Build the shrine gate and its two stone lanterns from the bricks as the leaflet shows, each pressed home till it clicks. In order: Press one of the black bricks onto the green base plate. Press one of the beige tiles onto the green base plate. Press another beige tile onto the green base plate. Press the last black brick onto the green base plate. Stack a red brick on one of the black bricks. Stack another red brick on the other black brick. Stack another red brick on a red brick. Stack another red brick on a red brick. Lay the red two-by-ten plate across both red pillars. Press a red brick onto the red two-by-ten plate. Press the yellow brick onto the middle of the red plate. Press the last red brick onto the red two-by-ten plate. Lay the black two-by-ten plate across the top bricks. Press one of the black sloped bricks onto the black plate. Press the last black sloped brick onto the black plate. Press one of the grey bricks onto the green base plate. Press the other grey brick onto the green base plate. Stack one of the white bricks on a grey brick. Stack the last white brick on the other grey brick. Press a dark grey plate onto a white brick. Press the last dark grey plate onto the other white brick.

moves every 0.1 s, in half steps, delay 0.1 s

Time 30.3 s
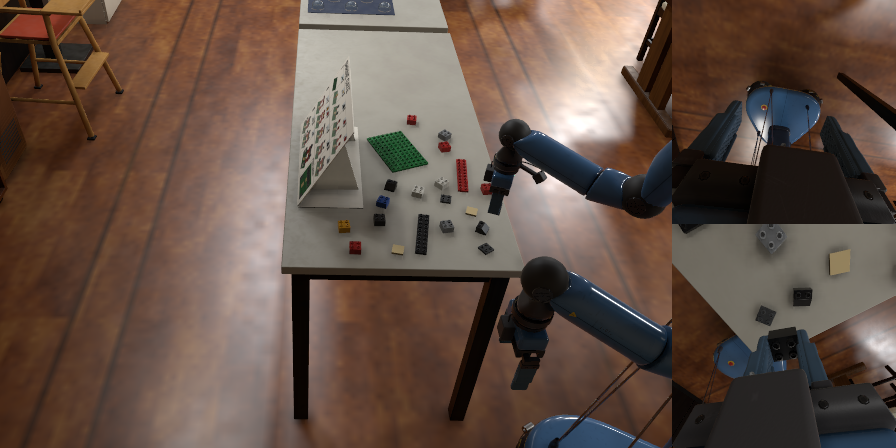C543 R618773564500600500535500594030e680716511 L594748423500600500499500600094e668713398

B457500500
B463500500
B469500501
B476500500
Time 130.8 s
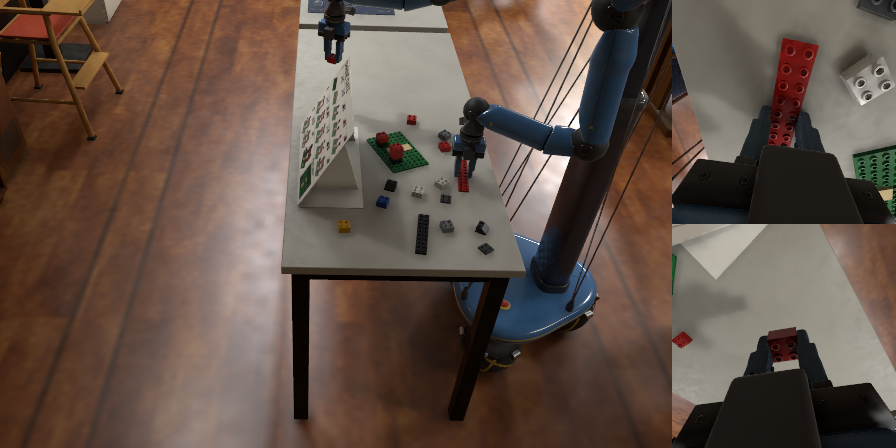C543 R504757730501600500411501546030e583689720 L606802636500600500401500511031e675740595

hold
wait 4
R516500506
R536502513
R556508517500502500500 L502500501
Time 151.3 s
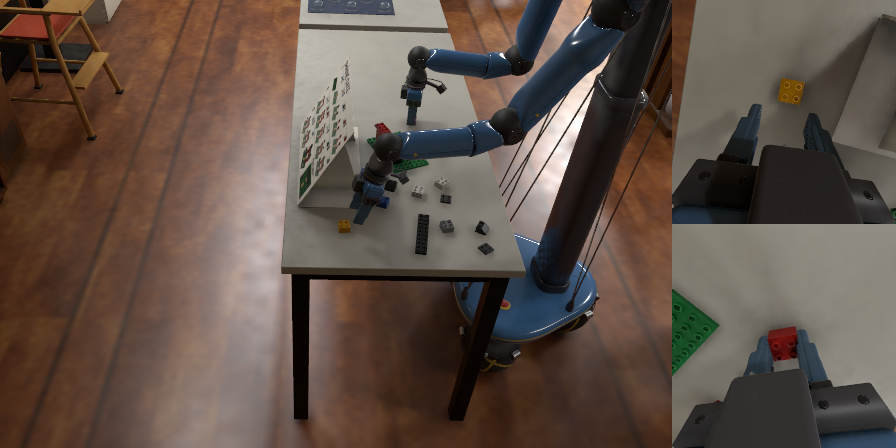C543 R573800709500600500515500599030e653740709 L519790571470595497489500599051e615725590

L475532507
L486530507
L493526505
L497518503
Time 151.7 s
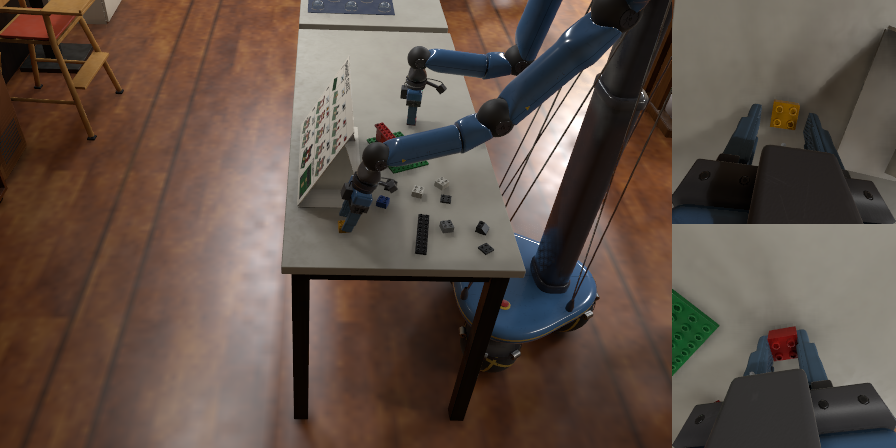C543 R573800709501600500515500599030e653740709 L513797572470595497489500599051e606718589

L500510500
hold
hold
L502498501500500500460
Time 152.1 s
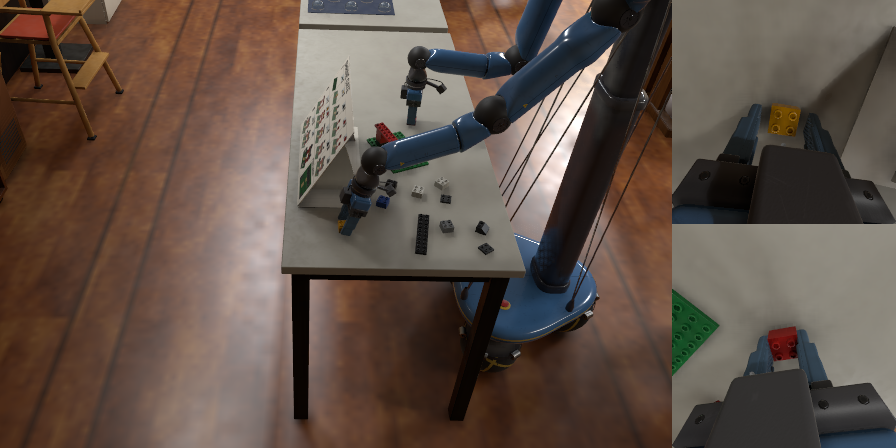C543 R573800709500600500515500599030e653740709 L513800572469595497489500599051e604716589

L502500501500500500460
L500500500500500500460
L500498500500500500460
L500498500500500500465
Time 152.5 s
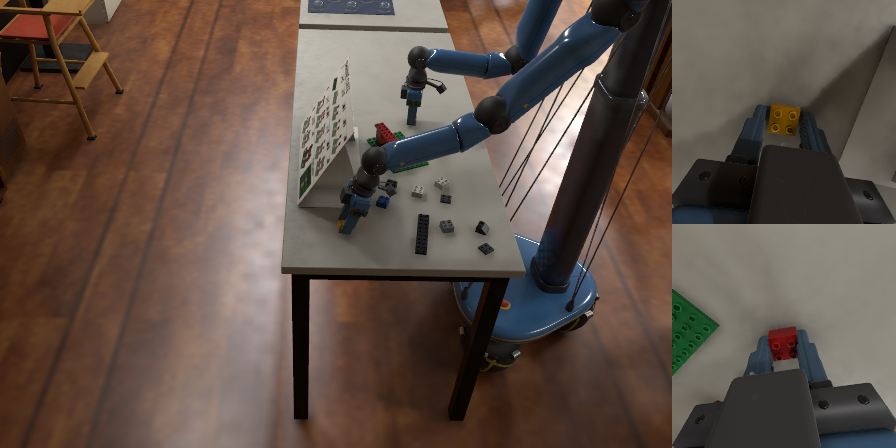C543 R573800709500600500515500599030e653740709 L513800572469595497489500599034e604716589

hold
hold
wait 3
R500484500
R501464498
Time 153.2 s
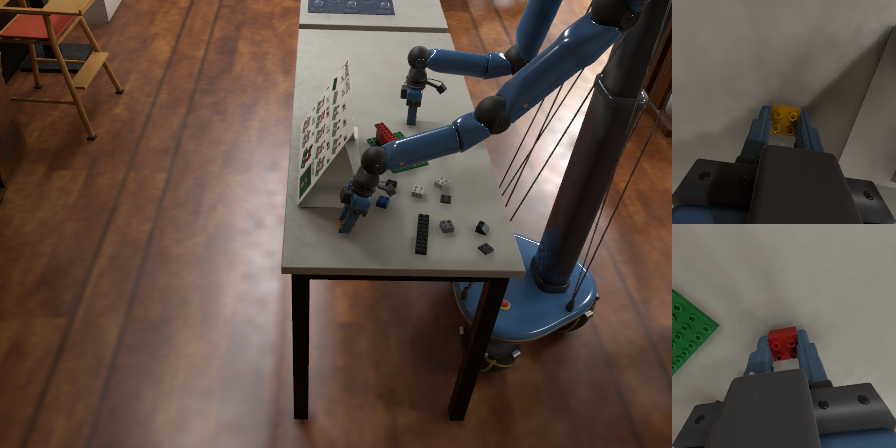C543 R573800709501600500515500599030e653740709 L513800572469595497489500599030e604717589

R501448490500498500500
R499438480500496500500
R493434459500490500500
R486438440500484500500
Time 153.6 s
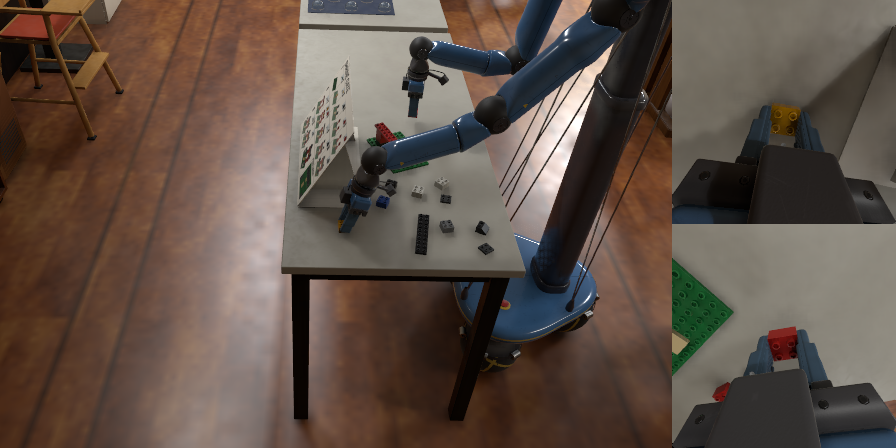C543 R573789707500600500513500599030e652740709 L513800572469595497489500599030e604717589

R481446428501478498500
R478456422498476499500
R476466418498476499500
R476474415498476499500
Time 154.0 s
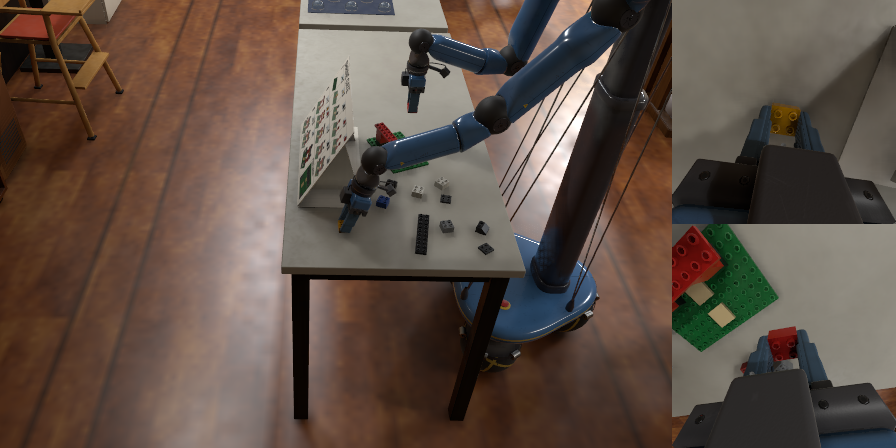C543 R569777692500600500498500600030e645739705 L513800572469595497489500599030e604717589

R476478415500476500500
R475482417499476502500
R473488421497476500500
R472494425497478500500
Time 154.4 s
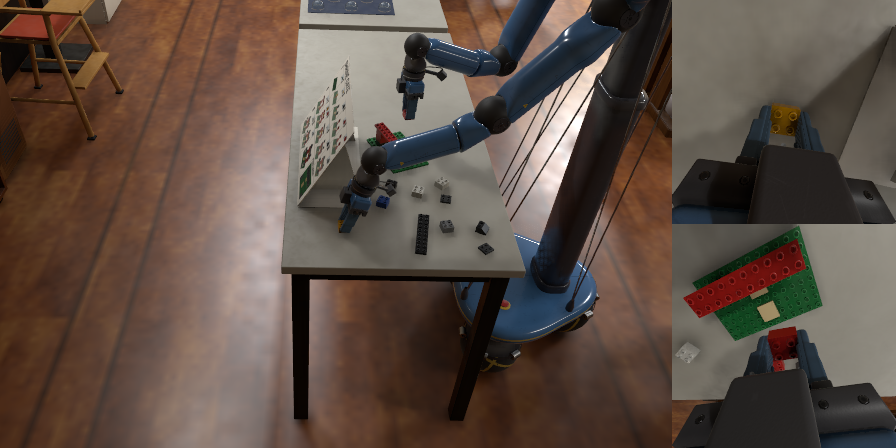C543 R563772673500600501479500598030e635736699 L513800572469595497489500599030e604717589

R473498434499480502500
R475504444500482500500
R478514452500488500500
R480522462499492502500
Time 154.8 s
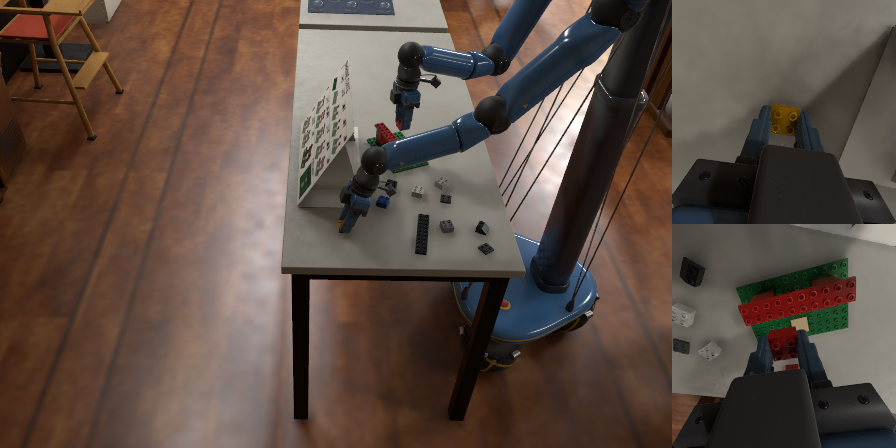C543 R557772658501600500464500593030e627731691 L513800572469595497489500599030e604717589

R486526477
R492526488
R497522495
R498516499
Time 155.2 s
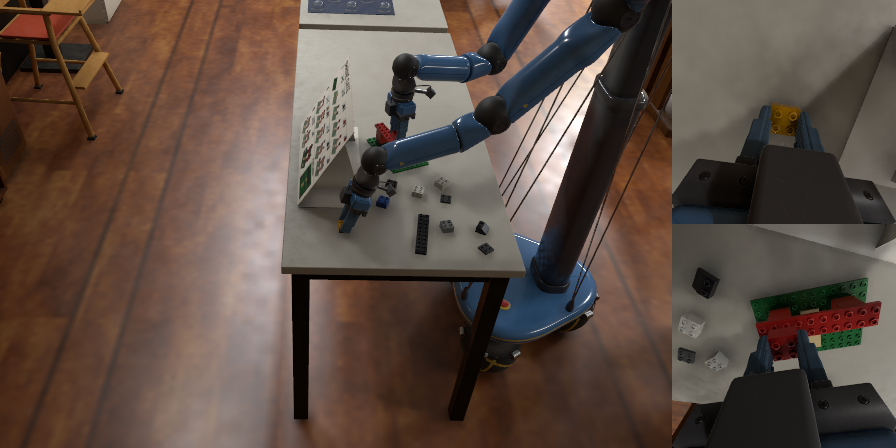C543 R554779651501600500460500592030e624729688 L513800572469595497489500599030e604717589

hold
hold
hold
R504502498500498500500
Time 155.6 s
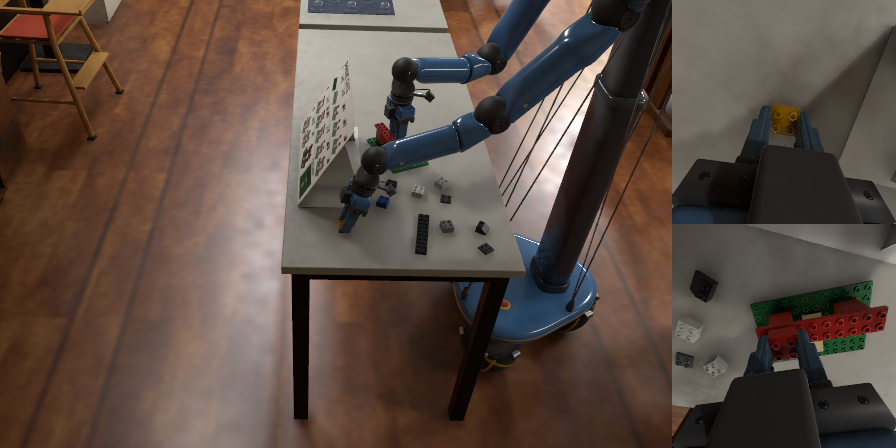C543 R554780651500600500461500592030e624729688 L513800572469595497489500599030e604717589

R504502495
R504504495
R501506498
R502506501
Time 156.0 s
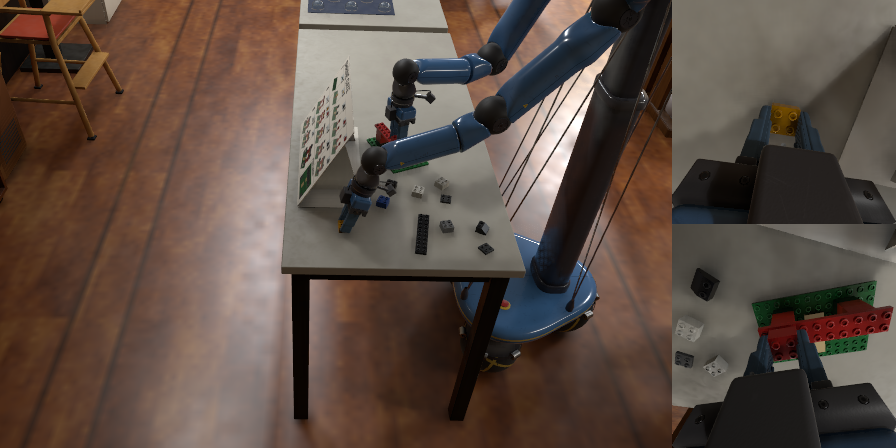C543 R554781650500600500460500592030e625729688 L513800572469595497489500599030e604717589

hold
R500502500
hold
hold
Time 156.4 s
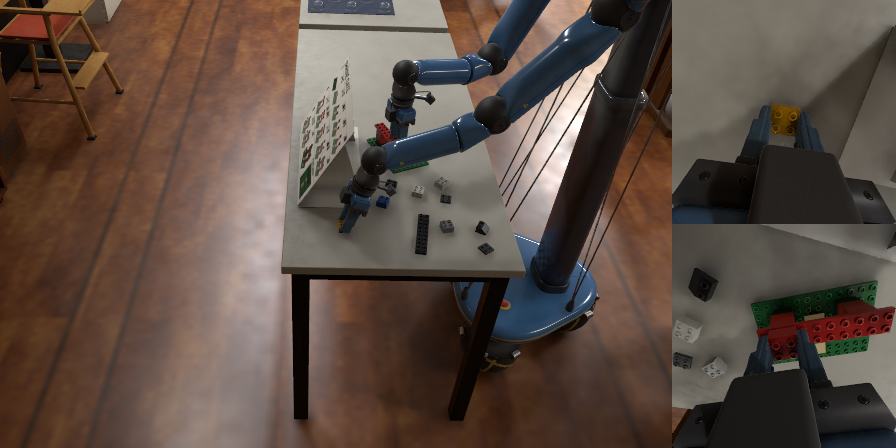C543 R554782651500600500460500592030e625729688 L513800572469595497489500599030e604717589

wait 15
R498502499
hold
R500506500
R500508500
R500514500
R500520500
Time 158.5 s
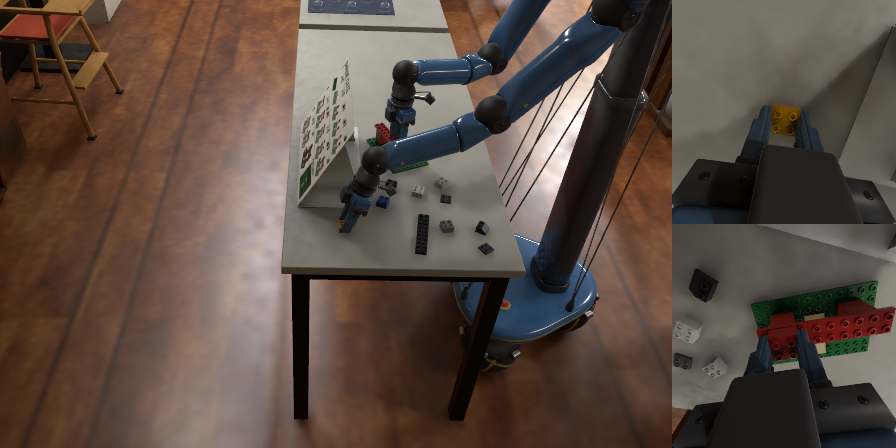C543 R554782650500600500460500592030e625729688 L513800572469595497489500599030e604716589

R500522500
R500526500
hold
hold
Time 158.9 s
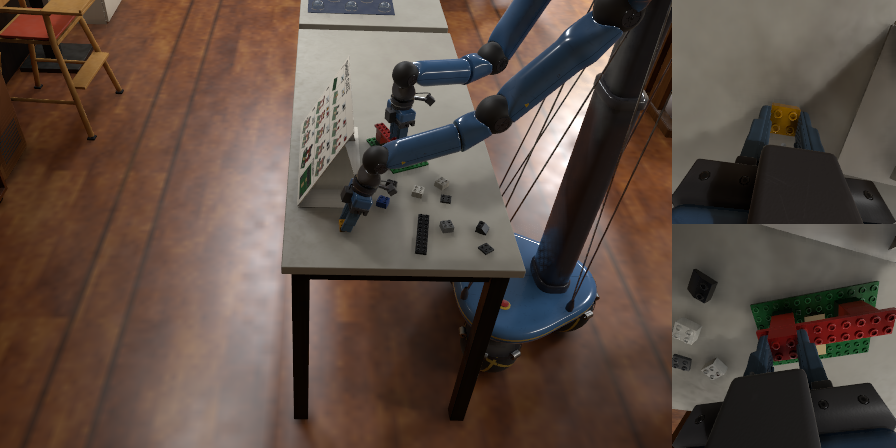C543 R554783650500600500460500592030e624729688 L513799572469595497489500599030e604716589

hold
R502518501
R502510501
R503506500
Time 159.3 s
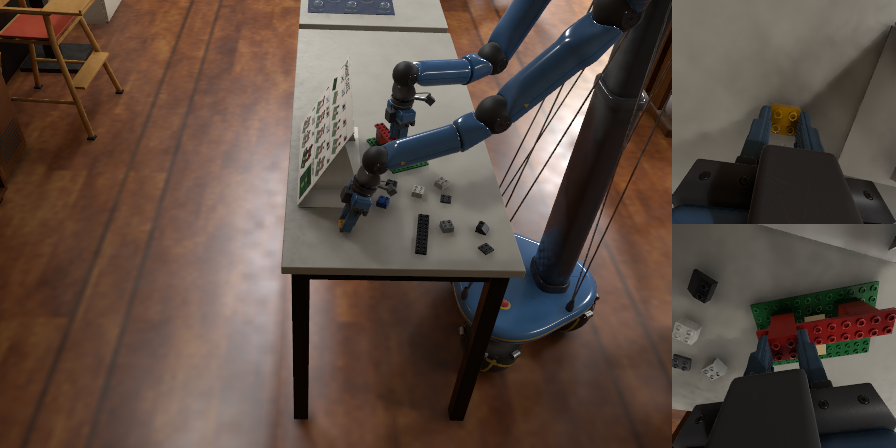C543 R554783650500600500460500592030e624729688 L513800572469595497489500599030e604716589

R501504498500500500516
hold
hold
hold
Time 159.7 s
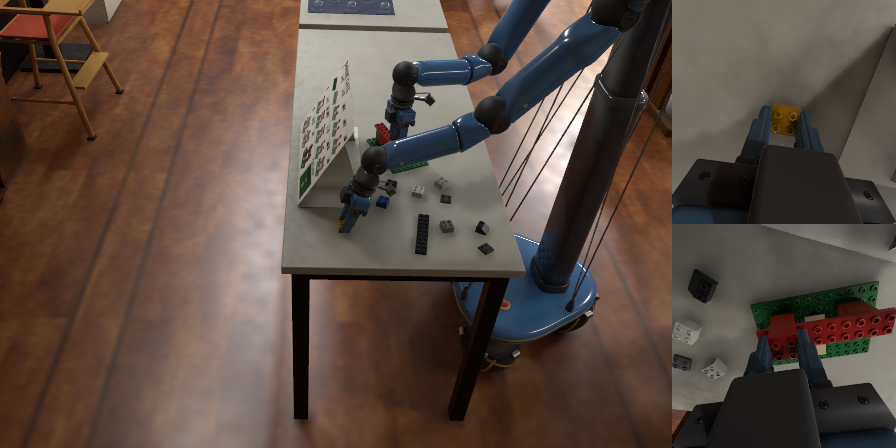C543 R554783650500600500460500592034e625729688 L513800572469595497489500599030e604717589

hold
hold
hold
hold
hold
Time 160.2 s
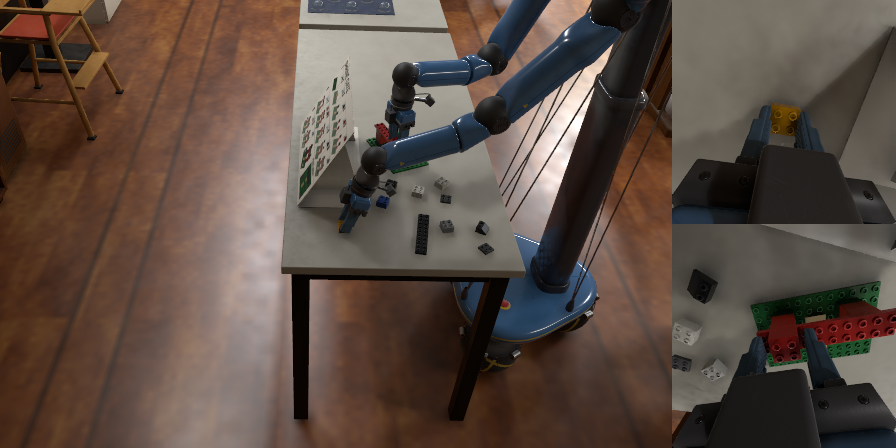C543 R554783650500600500460500592046e625729688 L513800572469595497489500599030e604717589

R502484501
R503466503
R510454506500502500500
R523452510500504500506
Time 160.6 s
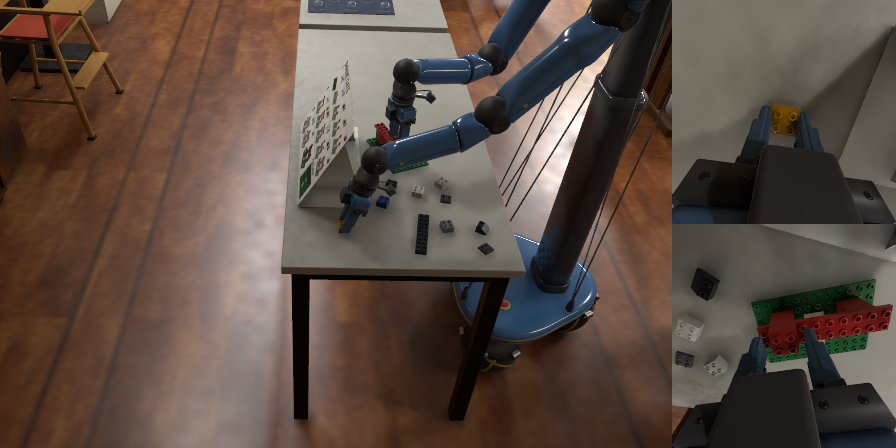C543 R555779650500600500460500592046e625729688 L513800572469595497489500599030e604717589

R548472521500508500500
R570498532501510498500
R576518537501510498500
R573528538500508500500
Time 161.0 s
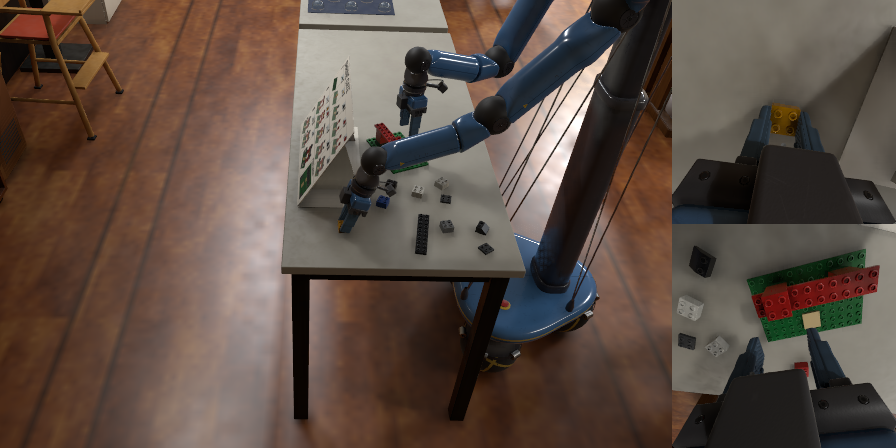C543 R565774655500600500465500594052e633734692 L513800572469595497489500599030e604717589

R572534536500508500500
R570536532500506500500
R564540530501506498500
R559542527
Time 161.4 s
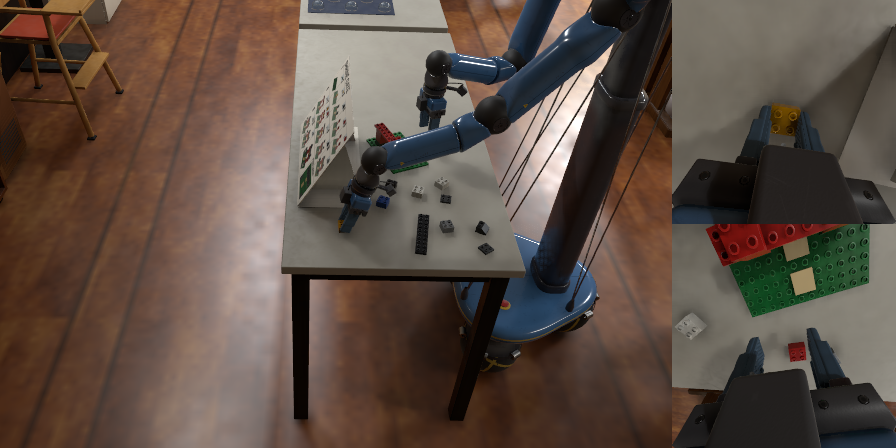C543 R583782664500600500471500596052e653740703 L513800572469595497489500599030e604717589

R550542522498504499500
R542542518
R534542516500502500500
R526540512
